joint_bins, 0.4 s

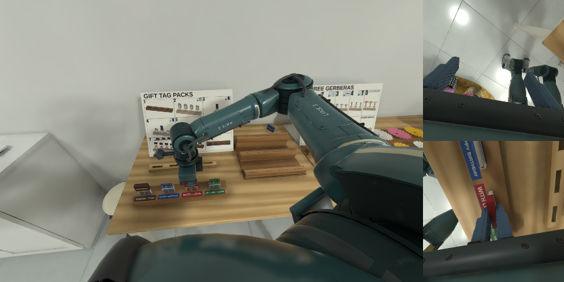R joints 92 34 -106 116 -96 76 14, 379 -105 85, 0 0 -100, 92 -39 0, 11. L joints 88 84 -77 120 95 -99 36, 351 378 213, 0 0 -100, 0 -100 0, 110. Torso joints 373. Base. Head -28 42. Camera 102 -39 528, 66 -35 -67, -47 -88 0

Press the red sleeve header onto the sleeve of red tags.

131 129 130 130 131 131 128 0 128 128 128 128 128 128 128 255 128 128 128 128 128 128
